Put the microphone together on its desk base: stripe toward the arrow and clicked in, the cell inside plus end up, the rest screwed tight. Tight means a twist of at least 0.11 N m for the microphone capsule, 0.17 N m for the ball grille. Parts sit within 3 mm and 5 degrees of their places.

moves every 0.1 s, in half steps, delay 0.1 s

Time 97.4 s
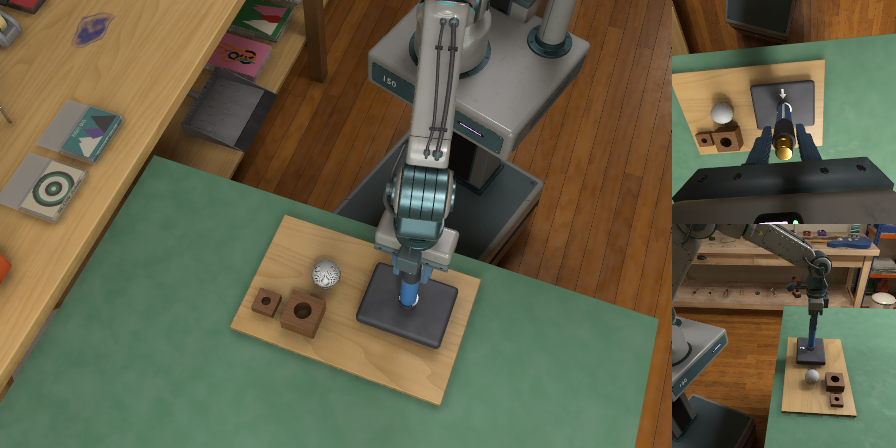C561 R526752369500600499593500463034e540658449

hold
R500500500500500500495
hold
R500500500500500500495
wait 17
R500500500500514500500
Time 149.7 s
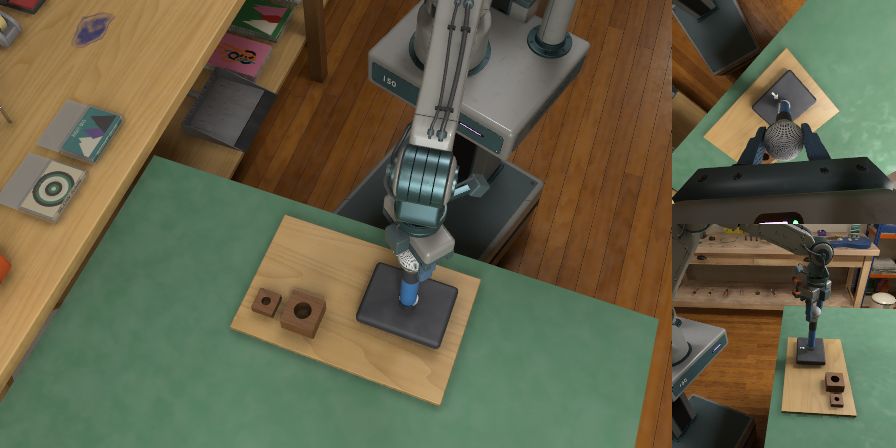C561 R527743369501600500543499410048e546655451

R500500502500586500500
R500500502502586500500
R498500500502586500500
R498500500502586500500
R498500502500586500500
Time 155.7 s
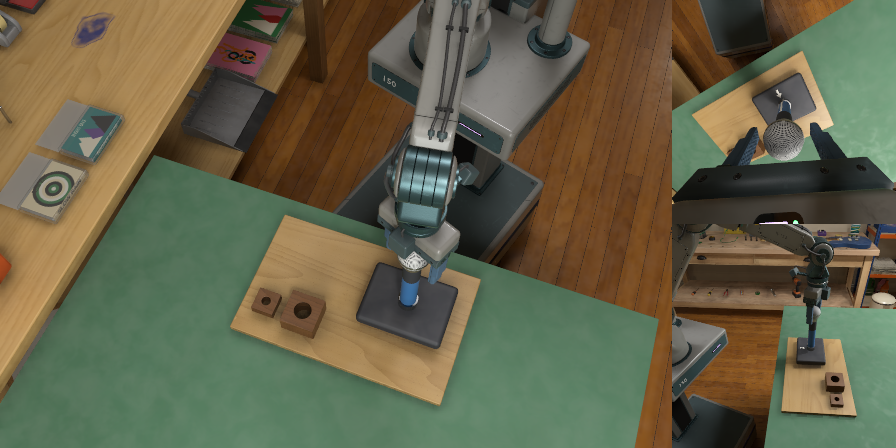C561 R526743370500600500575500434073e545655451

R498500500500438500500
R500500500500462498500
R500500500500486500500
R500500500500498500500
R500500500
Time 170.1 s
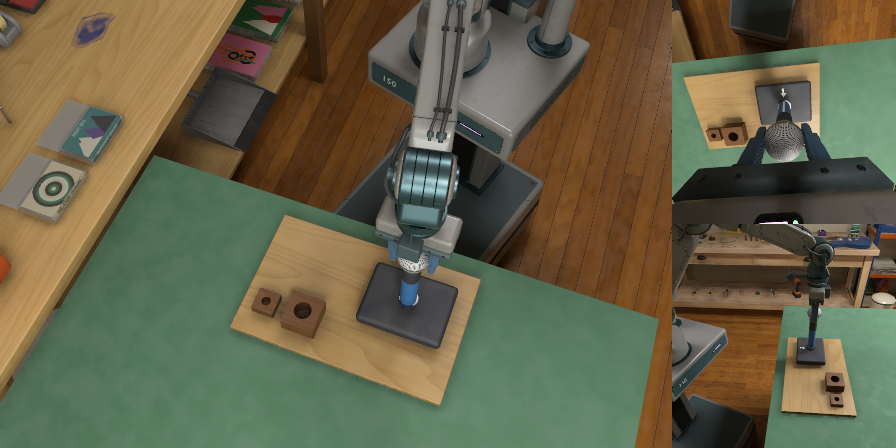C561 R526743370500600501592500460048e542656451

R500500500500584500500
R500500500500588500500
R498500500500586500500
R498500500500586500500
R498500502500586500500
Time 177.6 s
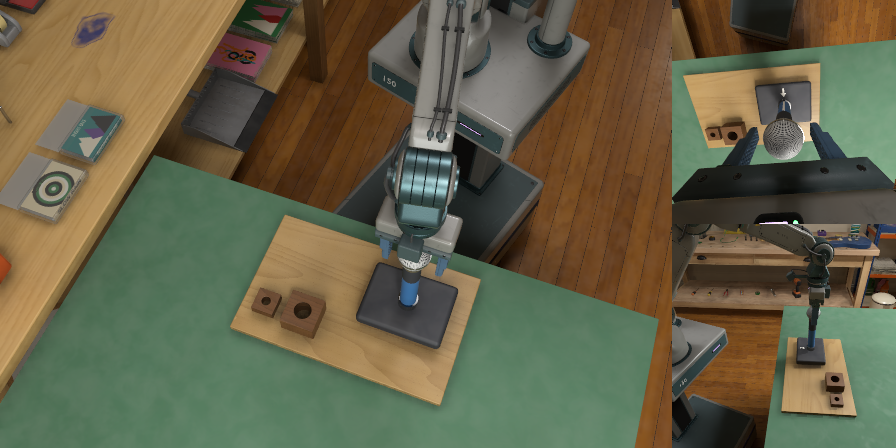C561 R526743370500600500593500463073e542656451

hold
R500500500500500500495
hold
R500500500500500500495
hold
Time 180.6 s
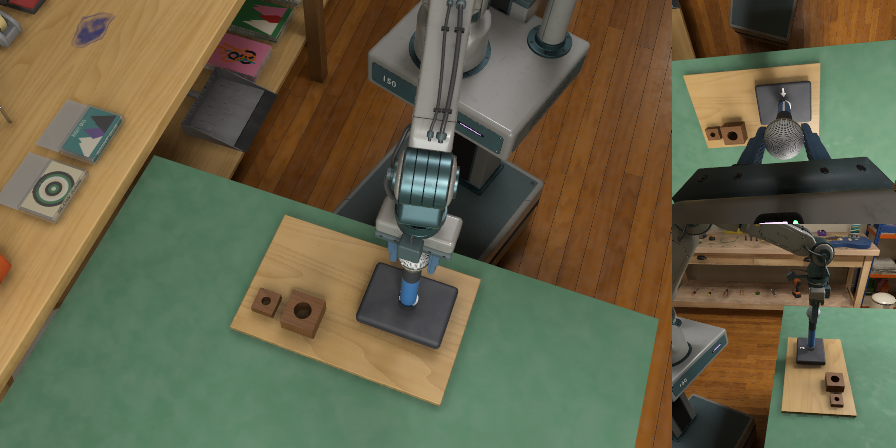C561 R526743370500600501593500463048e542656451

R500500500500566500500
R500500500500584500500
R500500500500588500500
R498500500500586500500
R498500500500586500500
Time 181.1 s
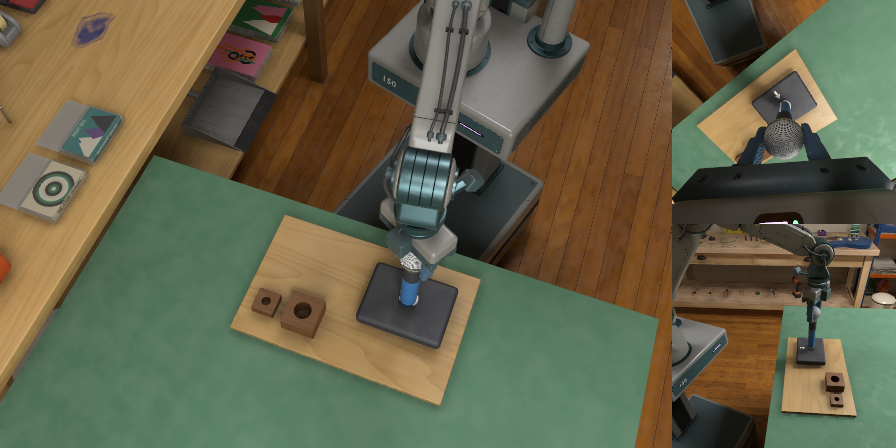C561 R526743369500600501556500417048e545656450

R498500500500586500500
R500500502500586500500
R500500502500586500500
R500500502500586500500
R500500500502586500500
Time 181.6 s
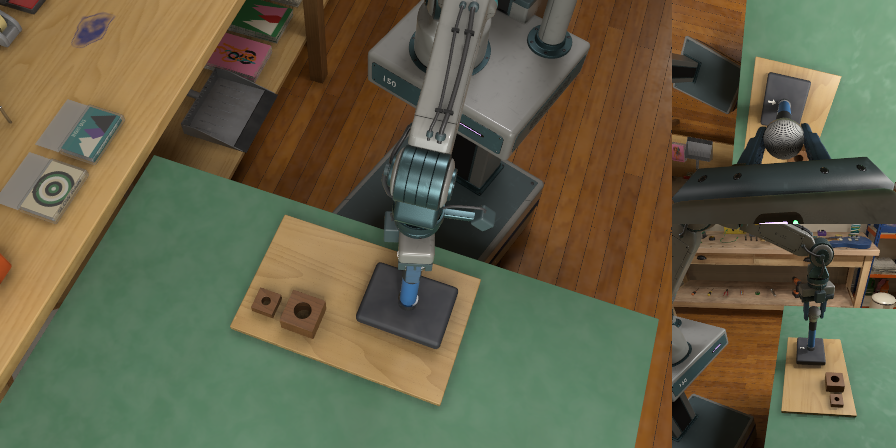C561 R526743369501600500485500401048e549656450

R500500500502586500500
R500500502502586500500
R500500502500586500500
R500500502500586500500
R500500500500586500500
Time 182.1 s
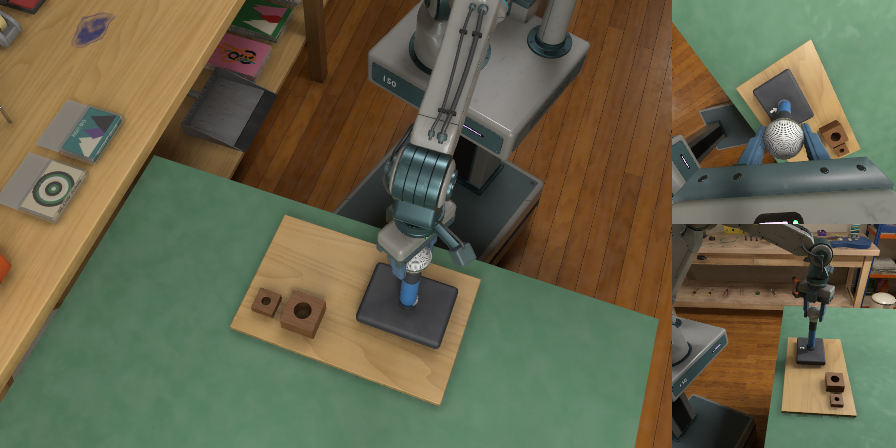C561 R526743369501600500422500438048e554657448

R500500500500586500500
R500500500500586500500
R498500502500588500500
R498500502502586500500
R498500502502580500500
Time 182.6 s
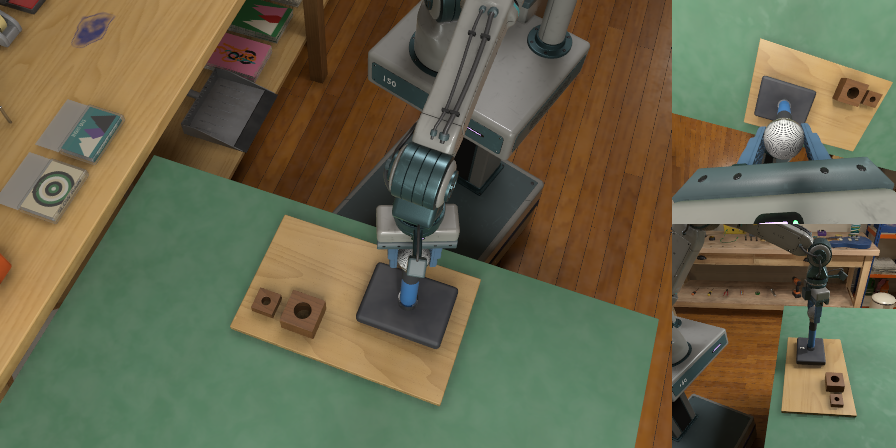C561 R526743370501600499400501508048e558658447

R500500500500550502500
R500500500500520502500
hold
R500500500500498500500
hold
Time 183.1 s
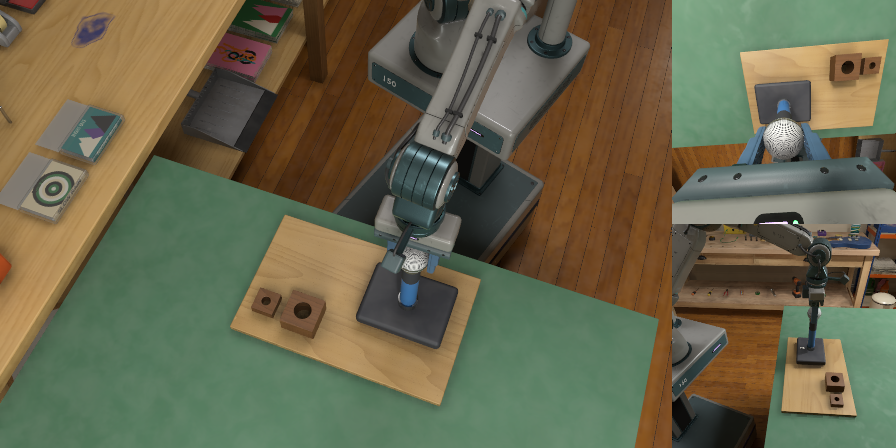C561 R526743370500600499407501536048e562659446

hold
hold
hold
R500500500500500500525
hold
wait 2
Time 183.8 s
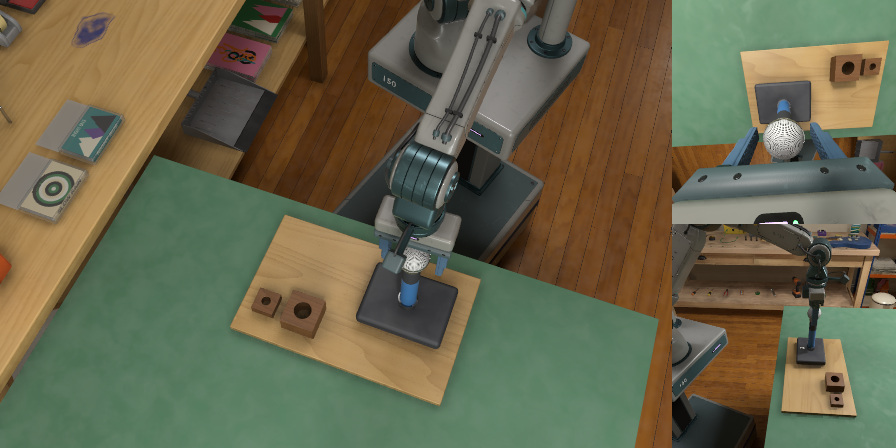C561 R526743370500600499406500535073e561659446

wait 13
R500500500500486500500
R500500500500462500500
R500500500500442500500
R498500502500434500500
R498498500500432500500
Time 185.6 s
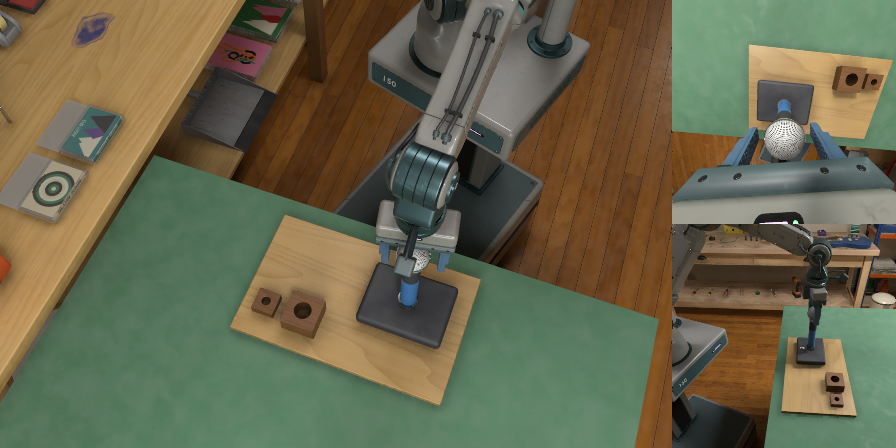C561 R526743370500600499401500513073e560658447

R500498500500432500500
R500498500500434500500
R500500502500434500500
R500500500500434500500
R500500500500448500500
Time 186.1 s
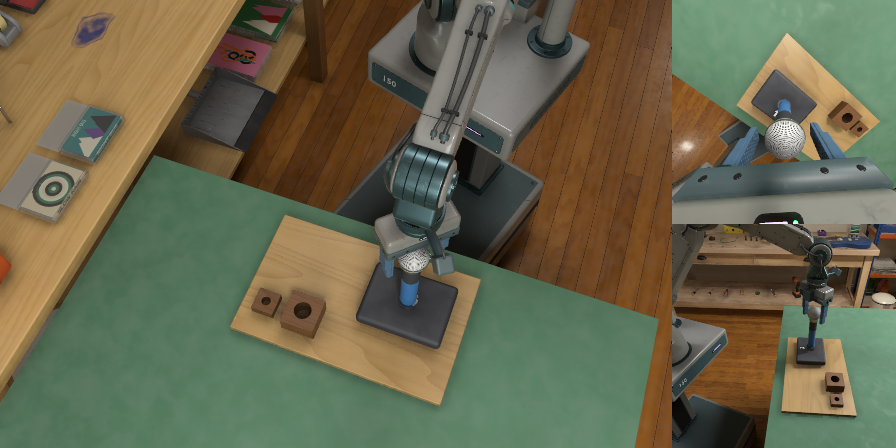C561 R526743370500600500410500457073e556657448

R500500500500472500500
hold
hold
hold
hold
hold
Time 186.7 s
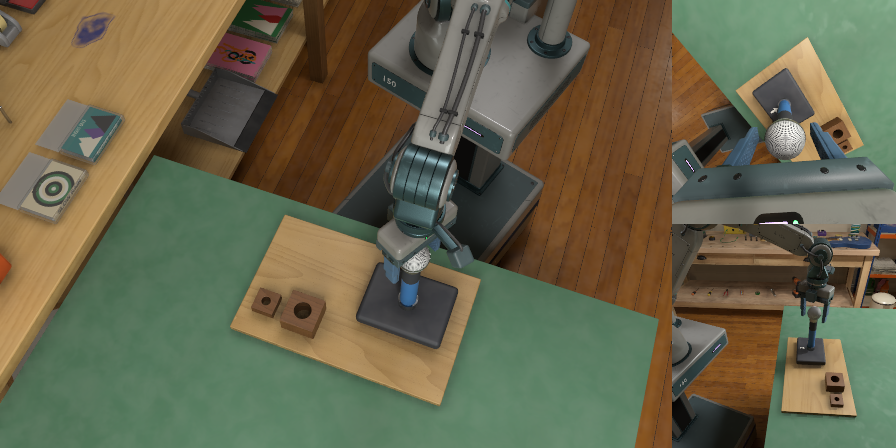C561 R526743370500600500423500436073e554657448

hold
R500500500500500500495
hold
R500500500500500500495
hold
R500500500500500500495
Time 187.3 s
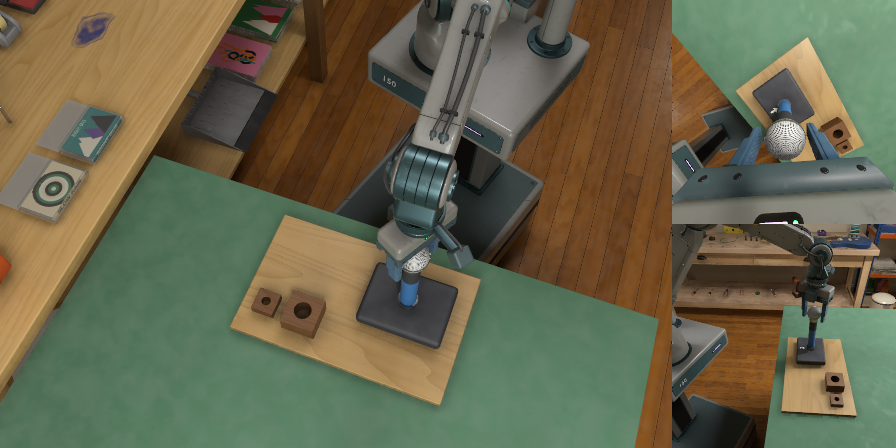C561 R526743370500600500423500436063e554657448

hold
R500500500500500500495
hold
R500500500500500500495
hold
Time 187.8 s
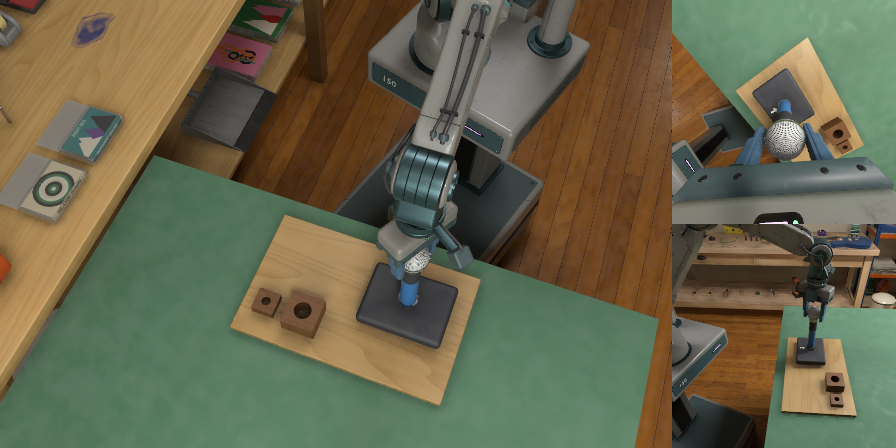C561 R526743369500600500423500436049e554657448

R500500502500500500495
hold
hold
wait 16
R500500500500504500500
R500500500500514500500
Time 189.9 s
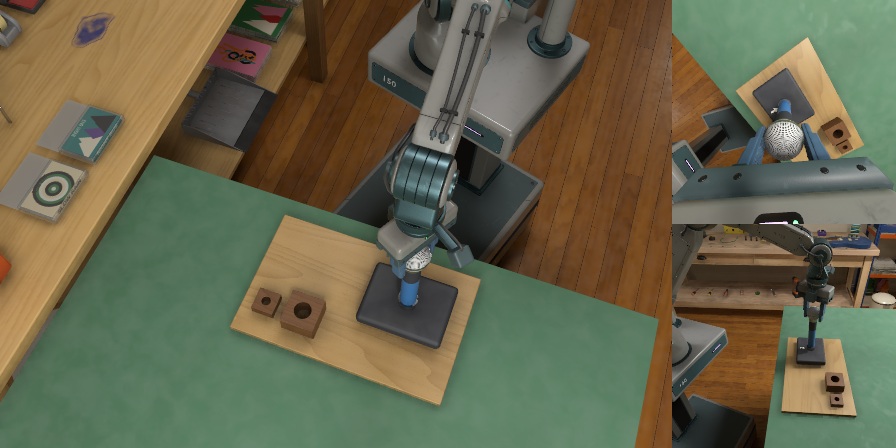C561 R526743370500600500423500436048e554657448

R500500500500522500500
R500500500500524500500
R500500500500500500500
hold
hold
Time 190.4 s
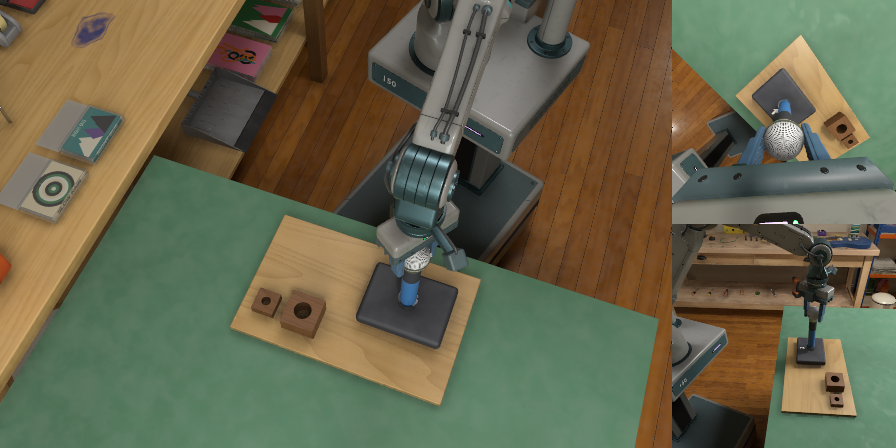C561 R526743370500600500418500443048e555657448

hold
hold
R500500500500500500525
hold
hold
hold
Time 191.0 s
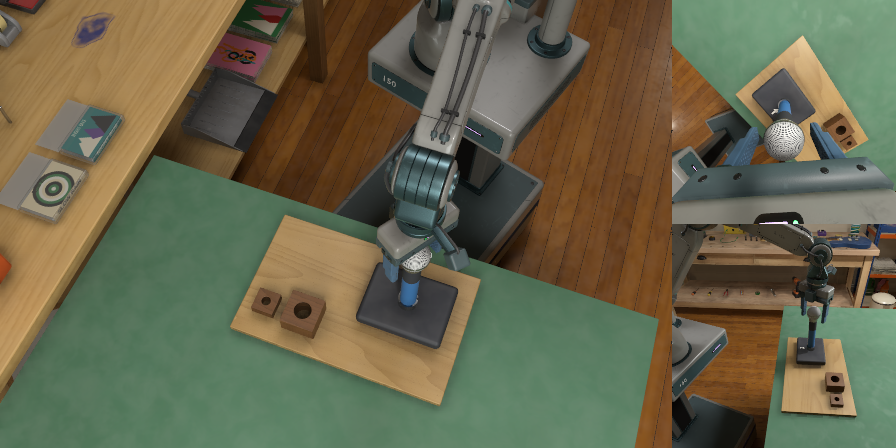C561 R526743370500600500418500442073e555657448

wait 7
R500494500
R500486500
R500476500
R500468502
R500458502
R500448502500500500504
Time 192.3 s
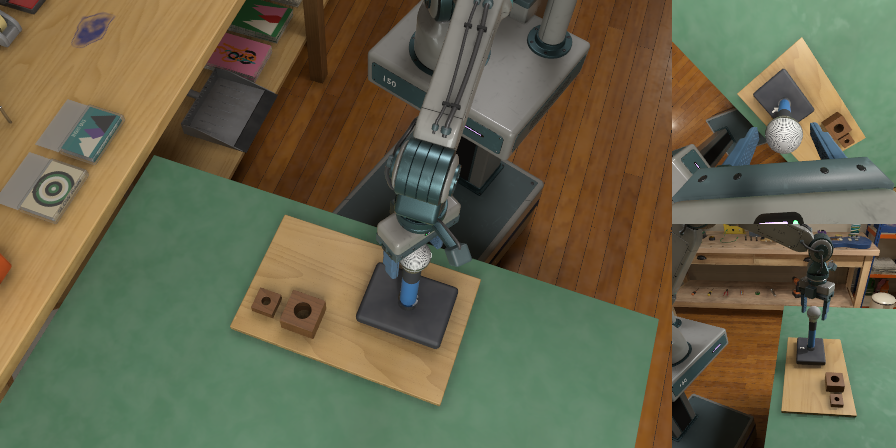C561 R526739370500600500418500442073e555656449

R500442502
R501440506500500500510
R506438523
R511440542500500500510
R517452561
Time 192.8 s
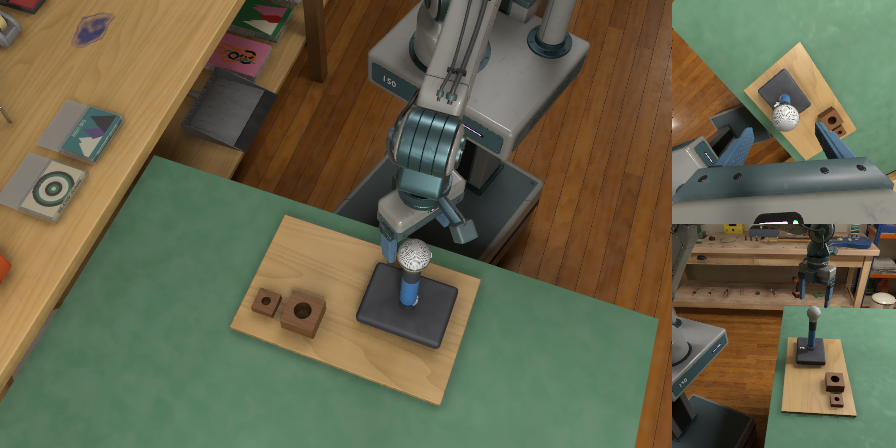C561 R527725371500600500418500442087e555653454

R519466572500500500511
R520480578
R520486580
R518492576
R518496568
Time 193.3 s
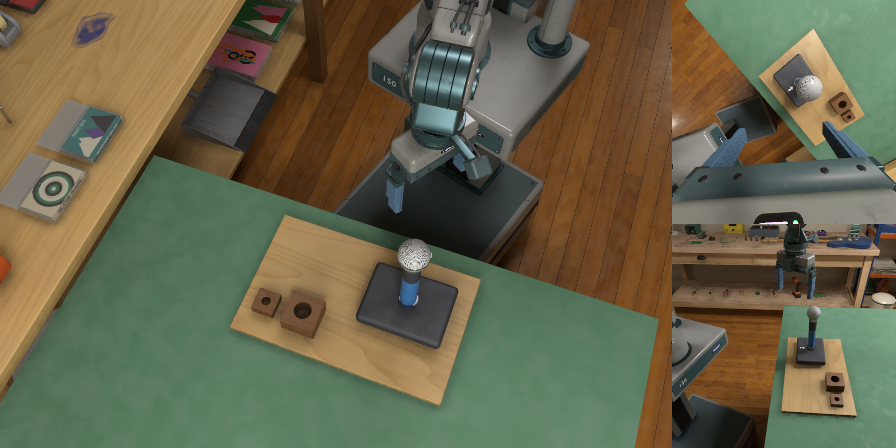C561 R531717389500600499418499442108e555644473

R515500557
R511502546
R508502536
R508502528
R505502519
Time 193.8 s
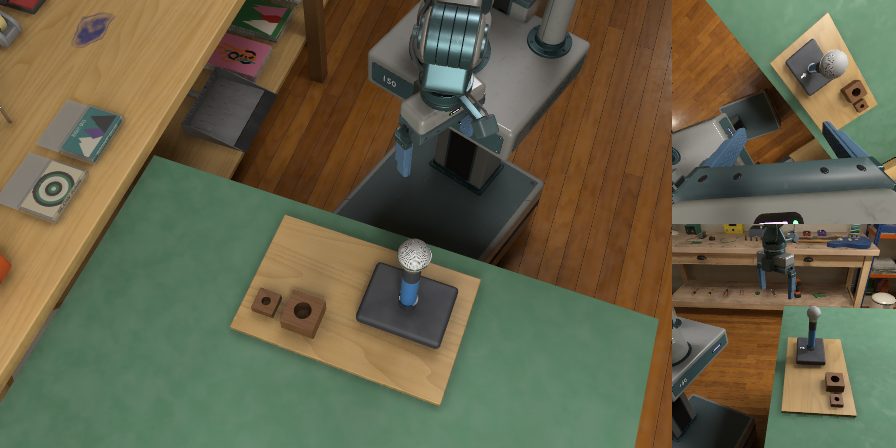C561 R535717402500600499418499442108e554640487

R502500512
hold
hold
hold
hold
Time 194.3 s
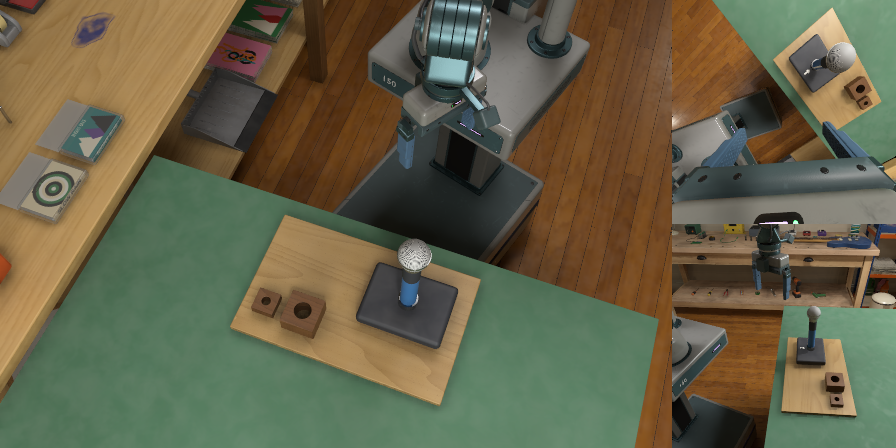C561 R535717405500600499418500442108e553639490

R500500500
hold
hold
hold
hold
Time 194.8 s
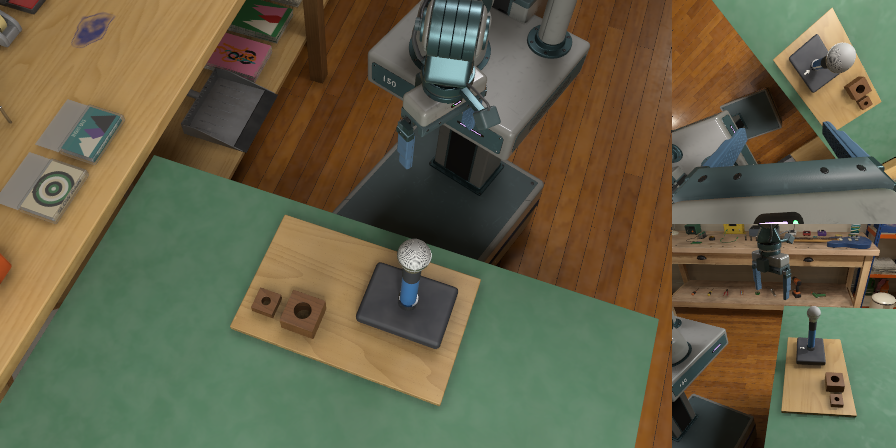C561 R535717405500600499418500442108e553639490

hold
hold
hold
hold
hold
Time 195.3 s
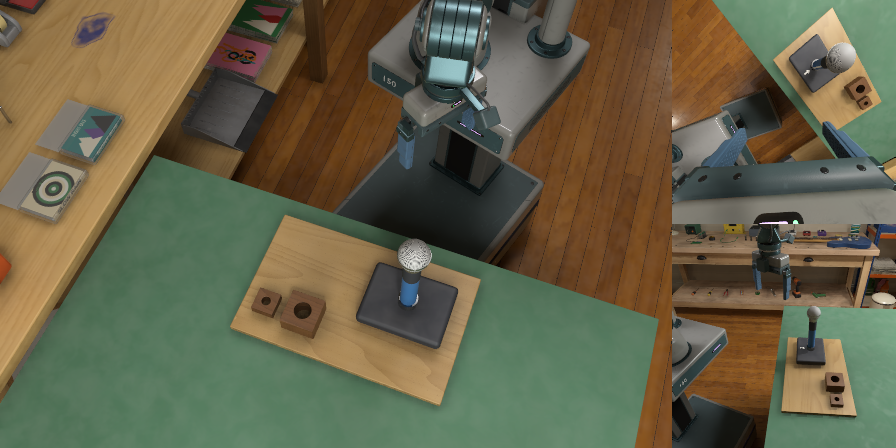C561 R535717405500600499418500442108e553639490

done
